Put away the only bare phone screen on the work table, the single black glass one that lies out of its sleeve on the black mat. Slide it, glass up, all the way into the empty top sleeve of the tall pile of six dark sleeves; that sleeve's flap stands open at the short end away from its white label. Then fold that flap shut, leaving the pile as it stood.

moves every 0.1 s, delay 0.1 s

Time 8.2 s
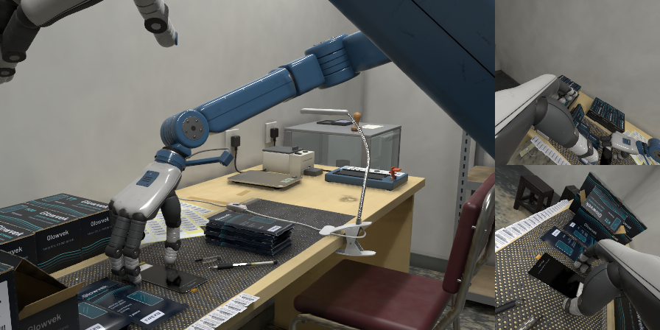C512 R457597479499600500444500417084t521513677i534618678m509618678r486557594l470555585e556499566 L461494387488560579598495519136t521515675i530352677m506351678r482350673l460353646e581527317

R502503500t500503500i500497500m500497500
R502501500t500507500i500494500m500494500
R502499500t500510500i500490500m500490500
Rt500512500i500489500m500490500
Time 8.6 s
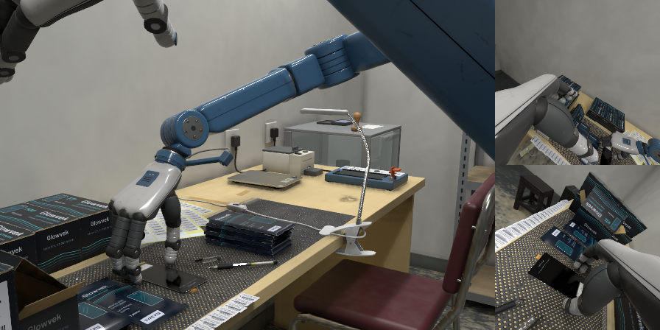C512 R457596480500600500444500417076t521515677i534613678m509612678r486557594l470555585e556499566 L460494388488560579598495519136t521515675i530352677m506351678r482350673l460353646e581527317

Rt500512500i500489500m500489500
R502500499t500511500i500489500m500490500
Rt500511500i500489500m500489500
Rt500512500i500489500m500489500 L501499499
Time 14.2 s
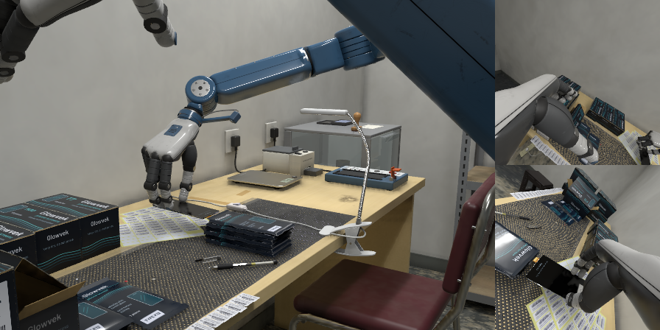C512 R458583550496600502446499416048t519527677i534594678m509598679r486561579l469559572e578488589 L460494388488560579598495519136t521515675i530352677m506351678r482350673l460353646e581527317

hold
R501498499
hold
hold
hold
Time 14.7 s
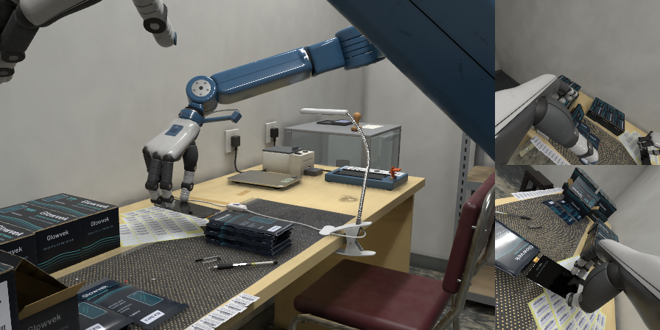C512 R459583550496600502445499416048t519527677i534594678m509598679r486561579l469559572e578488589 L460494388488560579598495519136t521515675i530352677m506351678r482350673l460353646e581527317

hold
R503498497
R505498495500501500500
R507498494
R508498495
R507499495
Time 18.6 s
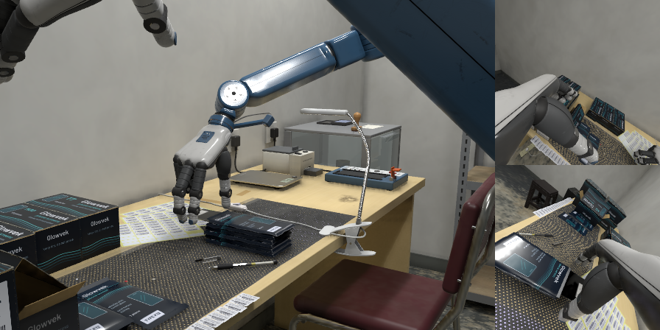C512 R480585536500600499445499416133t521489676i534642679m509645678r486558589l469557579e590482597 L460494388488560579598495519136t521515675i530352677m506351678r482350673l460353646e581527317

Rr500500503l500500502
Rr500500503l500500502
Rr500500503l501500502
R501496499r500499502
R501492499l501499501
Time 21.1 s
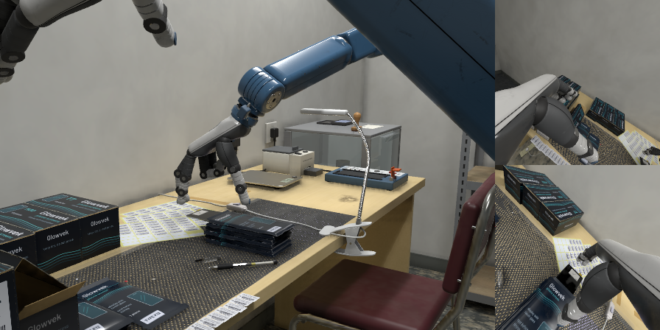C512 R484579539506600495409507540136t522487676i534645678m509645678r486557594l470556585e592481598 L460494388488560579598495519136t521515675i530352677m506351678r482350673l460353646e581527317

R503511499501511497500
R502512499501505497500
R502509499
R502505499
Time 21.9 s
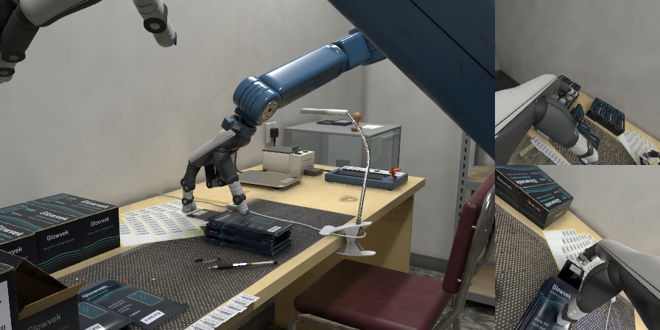C512 R484584538509599494415510552136t522487676i534645678m509645678r486557594l470556585e588485596 L460494388488560579598495519136t521515675i530352677m506351678r482350673l460353646e581527317

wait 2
R502499499t500502501m500499500
R503501498501500501500t500505501i500497500m500496500
R505503496501501501500t500509500i500493500m500492500
R506503495t500511500i500491500m500490500
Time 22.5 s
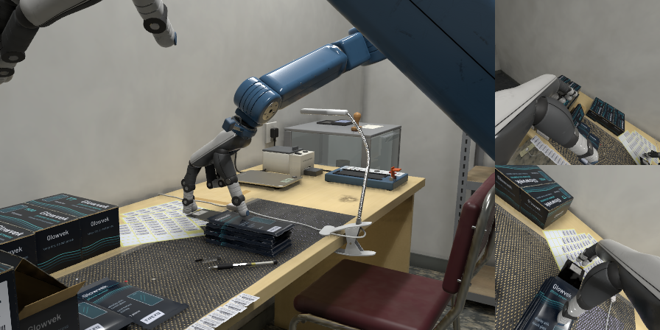C512 R485585538508600495416509553128t522491677i533641678m509641678r486557594l470556585e588485595 L460494388488560579598495519136t521515675i530352677m506351678r482350673l460353646e581527317

R506500496i500491500m500490500
R505499497500500499500i500491500m500490500
R505500498499500499500t500505499i500490500m500490500
R504500497t500507500i500490500m500489500
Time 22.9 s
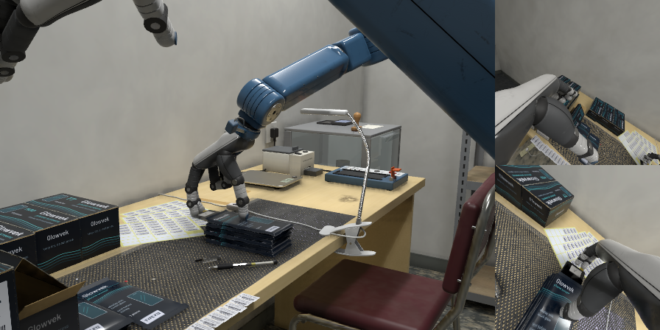C512 R487586537509599494416511553106t521500677i533628678m509627678r486557594l470556585e588485595 L460494388488560579598495519136t521515675i530352677m506351678r482350673l460353646e581527317

R505499497499500499500t500509500i500490500m500489500
R505499497t500511500i500490500m500489500
R505500498499500499500t500512500i500490500m500489500
R505500498499500497500t500513500i500490500m500495500
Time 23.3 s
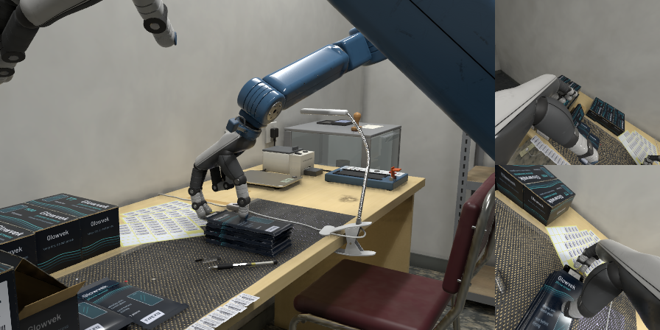C512 R489586536511599492416513553083t521509676i533614678m509613678r486557594l470556585e589485596 L460494388488560579598495519136t521515675i530352677m506351678r482350673l460353646e581527317

R504500498498500496500t500513500i500495500m500495500
R502500499t500512500i500496500
R501500500499500499500t500502500m500498500
Rt501509499i500493499m500494499r500500497l500500498
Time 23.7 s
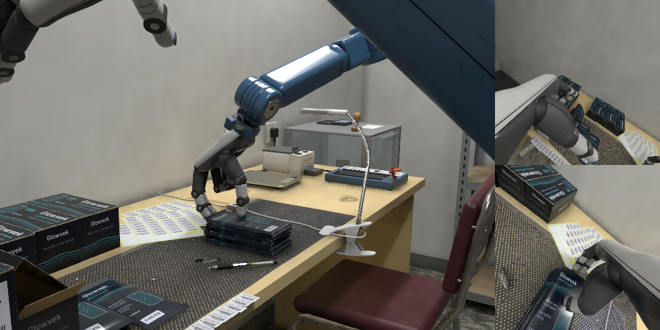C512 R490586535516598490417519552067t521519677i533608678m509608678r486557594l470556585e589485596 L460494388488560579598495519136t521515675i530352677m506351678r482350673l460353646e581527317

Rt501518498i499490498m500490498r500500496l500500496
Rt501524497i499490498m500489497r500500496l501501496
R500500500t500502501i501506501m500505501r500500503l500500502
Ri501509501m500509502r500500503l500500503
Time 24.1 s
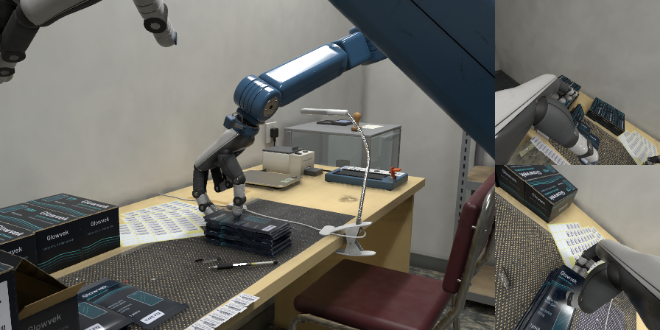C512 R490585535516598490417519552046t522533675i533600677m509600676r486557591l470556582e589485596 L461494388488560579598495519136t521515675i530352677m506351678r482350673l460353646e581527317

Rt499491501r500500503 L501499499
Rt499493501i500502500m500502501l500500501
hold
Ri500499500m500499500
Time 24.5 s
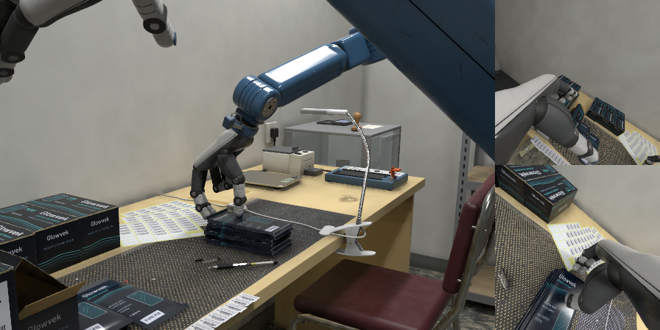C512 R489586535516598490417519552064t521523677i534608678m509608678r486557593l469556584e588485596 L460494388488560579598495519136t521515675i530352677m506351678r482350673l460353646e581527317

hold
Rt501501500
hold
Rt501501500i500501500m500501500
R503498499501500501500t501498500i500504500m500504500
R506494498
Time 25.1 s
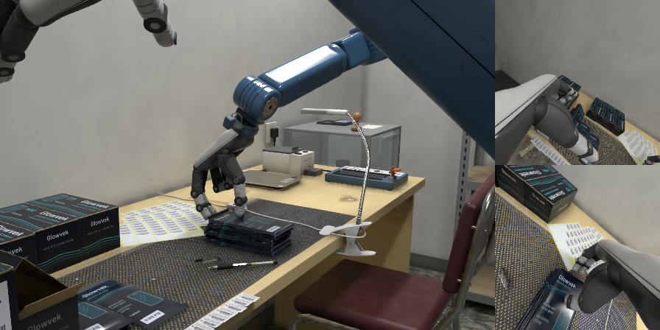C512 R489586535516598490417519552064t521522677i534608678m509608678r486557593l469556585e589485596 L460494388488560579598495519136t521515675i530352677m506351678r482350673l460353646e581527317

R509492496503500504500
R511490493505500508500
R514491491507500511500t500500499
R514491491508500513500
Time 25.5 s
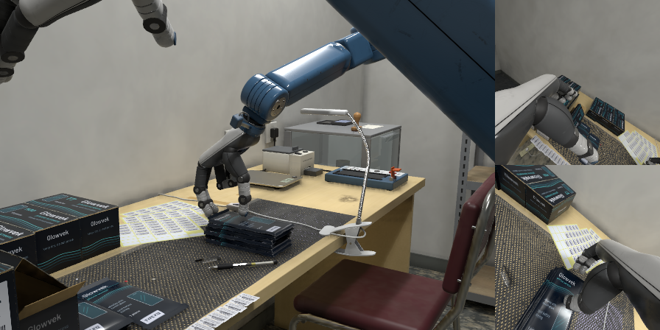C512 R492583534508599494416510553069t522521677i534611678m509612678r486557593l469556585e591483597 L460494388488560579598495519136t521515675i530352677m506351678r482350673l460353646e581527317

R514494491507500510500
R513497492504500506500
R510500493
R507501495500500499500
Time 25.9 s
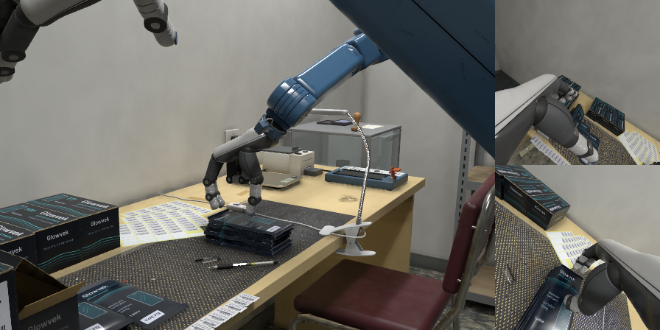C512 R497581531496600502416495553069t522521676i534611678m509612678r486557593l469556585e593484598 L460494387488560579598495519136t521515675i530352677m506351678r482350673l460353646e581527317

R502501498499500497500
R499501501498500496500
R497500502498500497500
R497500502
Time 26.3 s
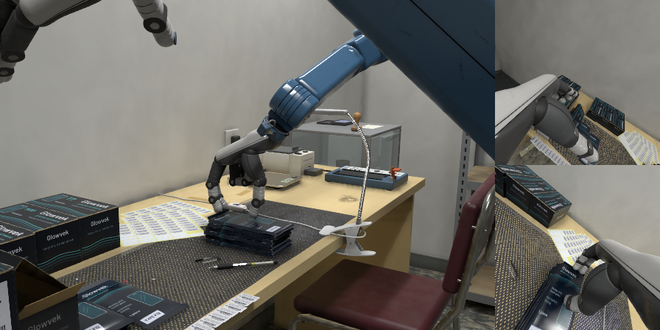C512 R497582531500600500415499553069t522521676i534611678m509612678r486557593l469556585e592484597 L460494388488560579598495519136t521515675i530352677m506351678r482350673l460353646e581527317

R498500501501500502500
R500501500503500504500
R501500500503500505500
R500500502
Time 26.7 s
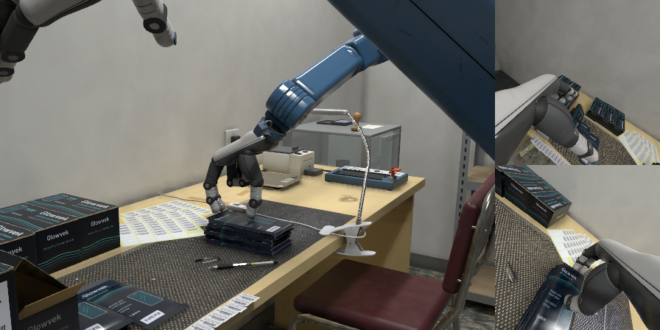C512 R496583532497600502415496553069t522521676i534611678m509612678r486557593l469556585e592485597 L460494388488560579598495519136t521515675i530352677m506351678r482350673l460353646e581527317

R499500503t500501501
hold
R500501500501500501500
R501501500t499502500
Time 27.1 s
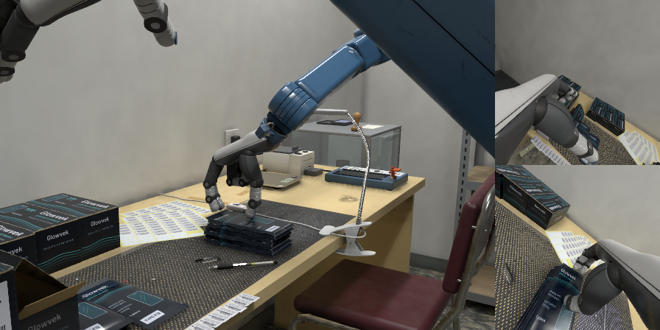C512 R495583532496600502416495553069t522521677i534611678m509612678r486557593l469556585e592485597 L461494387488560579598495519136t521515675i530352677m506351678r482350673l460353646e581527317

hold
hold
hold
R499501501500500499500
R498502502499500498500
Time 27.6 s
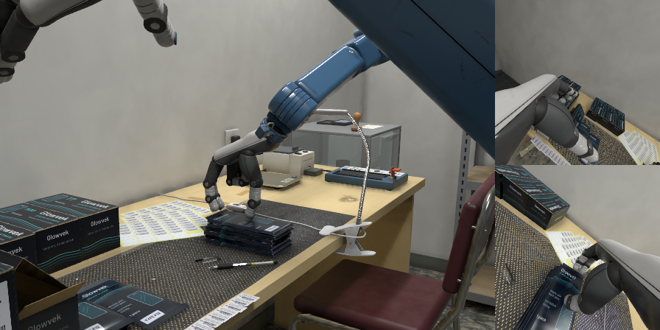C512 R495583532496600503416495553069t521521677i534611678m509612678r486557593l469556585e592485597 L460494388488560579598495519136t521515675i530352677m506351678r482350673l460353646e581527317

R496502502498500498500
R496501503499500498500
Rt500502500
hold
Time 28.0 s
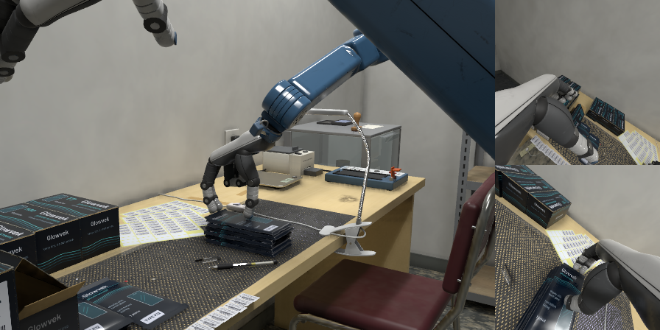C512 R494583533500600500415500553069t521521677i534611678m509612678r486557593l469556585e592485597 L460494388488560579598495519136t521515675i530352677m506351678r482350673l460353646e581527317

hold
R501498500500500500500
R502497499499500499500t501502500
R502497499t501501500
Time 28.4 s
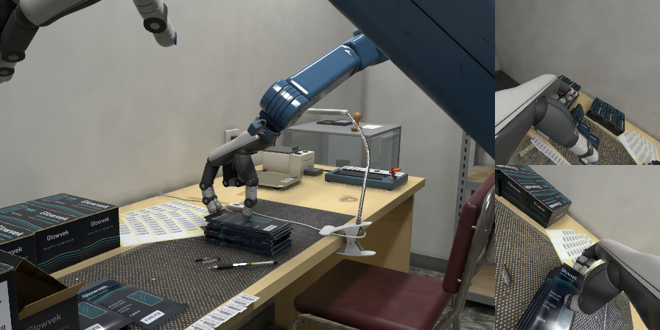C512 R494583533501600499415501553068t521522677i534611678m509612678r486557593l469556585e592484597 L460494388488560579598495519136t521515675i530352677m506351678r482350673l460353646e581527317

R503498498t500499500
R503500498502500502500t500499500
R503501498503500503500
R502501499501500501500
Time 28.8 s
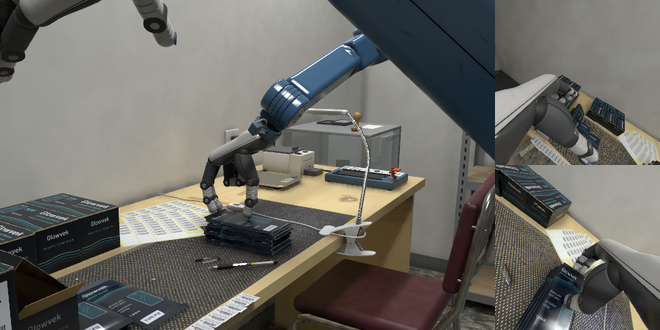C512 R494583533499600501415498553068t521522677i534611678m509612678r486557593l469556585e592485597 L460494388488560579598495519136t521515675i530352677m506351678r482350673l460353646e581527317

R500502500498500498500t500499500
R499503501497500495500
R499504501496500494500
R499504501496500493500
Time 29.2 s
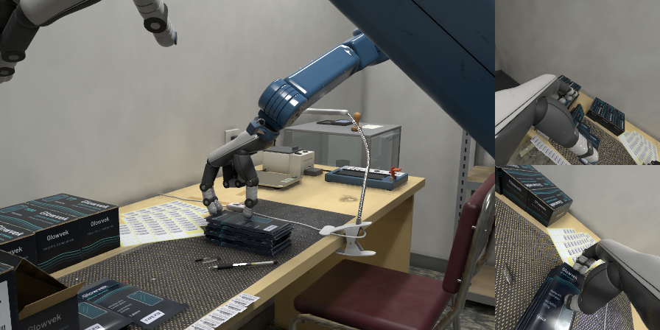C512 R494584533504600497416505553068t521522677i534611678m509612678r486557593l469556585e591485597 L460494388488560579598495519136t521515675i530352677m506351678r482350673l460353646e581527317

R500503501496500494500
R500503501496500495500
R500502500497500496500
R501501500498500497500t501499500
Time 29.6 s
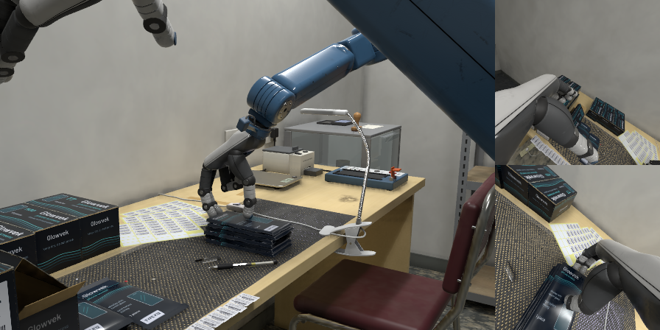C512 R494585533512599492416515553069t521521677i534612678m509612678r486557593l469556585e591484597 L460494388488560579598495519136t521515675i530352677m506351678r482350673l460353646e581527317

hold
hold
hold
R502498499
R503498498
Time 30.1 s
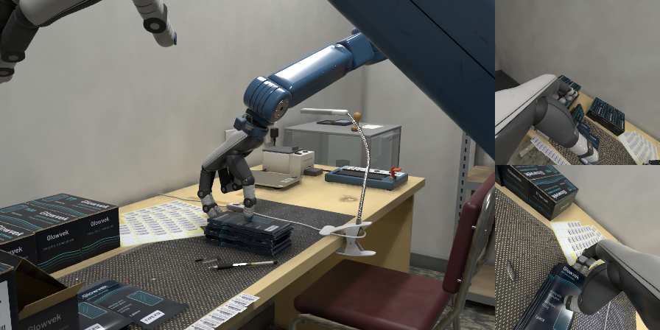C512 R494586533514599491417517552070t522521677i534612678m509612678r486557593l469556585e591484597 L460494388488560579598495519136t521515675i530352677m506351678r482350673l460353646e581527317

R504497497t500501500
R504497497
hold
hold
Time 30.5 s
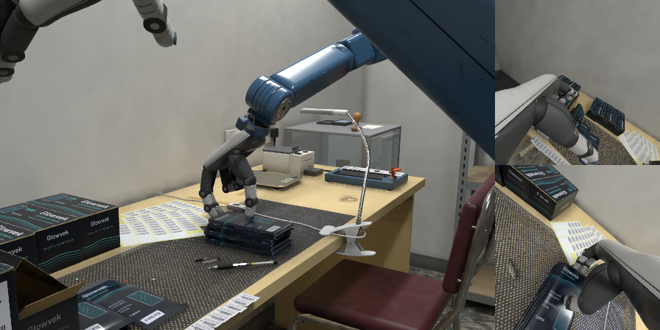C512 R495585532514599491417517552069t522521677i534612678m509612678r486557593l469556585e591484597 L460494388488560579598495519136t521515675i530352677m506351678r482350673l460353646e581527317

hold
R499496501t499497500i500503500m500503500
R497492502t499494500i500506500m500506500
R496489503t500491500i500509500m500509500
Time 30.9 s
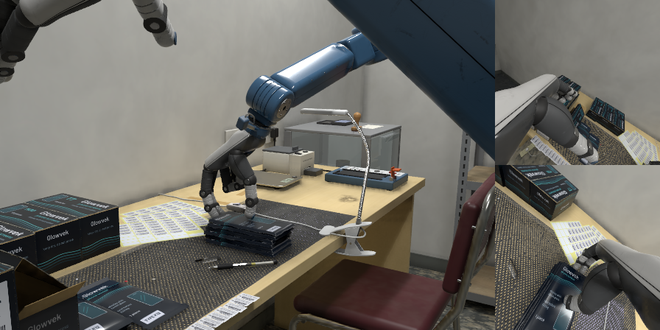C512 R495585533514599491417517552072t521520677i534613678m509613678r486557593l469556585e591484597 L460494388488560579598495519136t521515675i530352677m506351678r482350673l460353646e581527317

R497486502t500491500i500509500m500509500
R497479502
R496472502
R494468503501500503500
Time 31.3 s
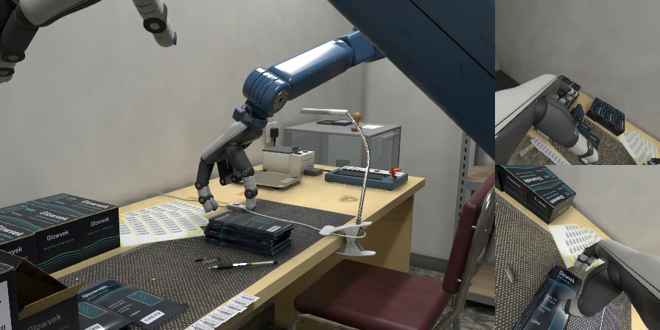C512 R493578534514599491416517552092t521510677i534623678m509623678r486557593l469556585e592482598 L460494388488560579598495519136t521515675i530352677m506351678r482350673l460353646e581527317

R493467503502500507500e500490501
R492468502504500512500
R491468501504500515500
R492470501505500517500
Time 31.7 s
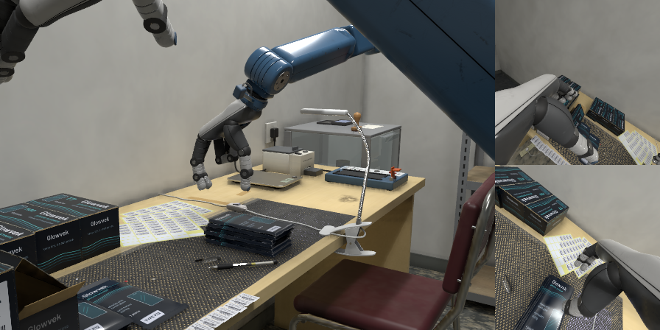C512 R489566535502600494415505553092t521510677i534623678m509624678r486557593l469556585e595477600 L460494388488560579598495519136t521515675i530352677m506351678r482350673l460353646e581527317

R491471501505500517500
R490472501505500518500
R490472502504500518500
R491473501504500517500
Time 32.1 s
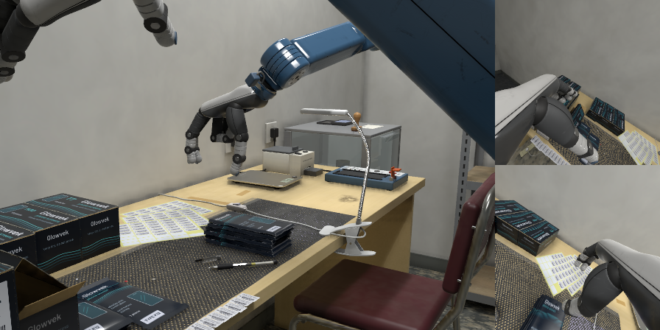C512 R484555536481598500417484553092t521510677i534623678m509624678r486557593l469556585e597475601 L460494388488560579598495519136t521515675i530352677m506351678r482350673l460353646e581527317

R491475501504500516500
R493480500504500513500
R496486500502500509500
hold
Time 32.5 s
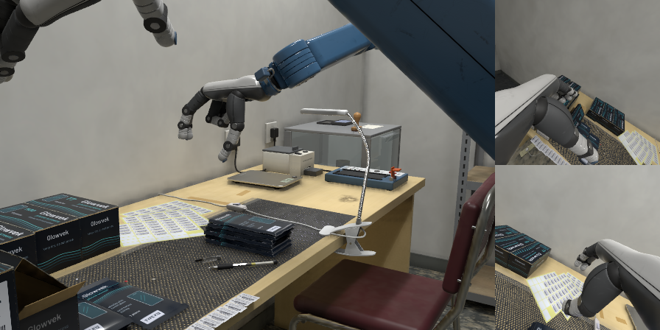C512 R479545537460592506422463551092t521510677i534623678m509624678r486557593l469556585e600474602 L460494388488560579598495519136t521515675i530352677m506351678r482350673l460353646e581527317

hold
hold
hold
R501498499
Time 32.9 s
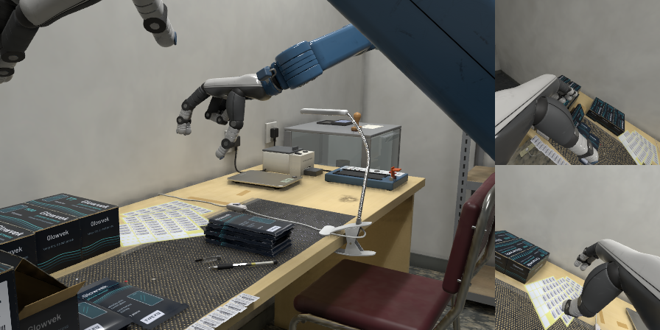C512 R478544537457590506424460551092t521510677i534623678m509624678r486557593l469556585e600474602 L460494388488560579598495519136t521515675i530352677m506351678r482350673l460353646e581527317

hold
hold
hold
hold
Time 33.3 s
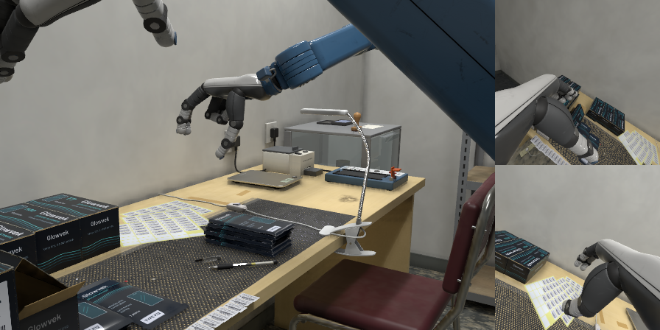C512 R478544537457590506424460551092t521510677i534623678m509624678r486557593l469556585e600474602 L460494388488560579598495519136t521515675i530352677m506351678r482350673l460353646e581527317

hold
hold
hold
hold
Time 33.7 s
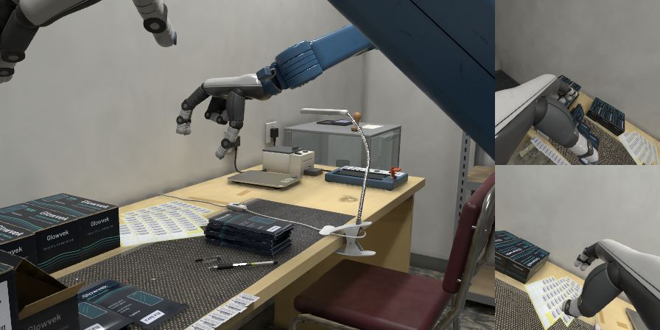C512 R478544537457590506424460551092t521510677i534623678m509624678r486557593l469556585e600474602 L460494388488560579598495519136t521515675i530352677m506351678r482350673l460353646e581527317

done
